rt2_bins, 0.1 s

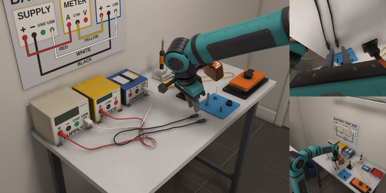R 550 -124 50, -20 -28 -94, 82 -58 0, 23. Camera 320 771 658, 36 -77 -53, -90 -43 1

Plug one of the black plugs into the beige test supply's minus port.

0 128 128 124 128 128 128 202
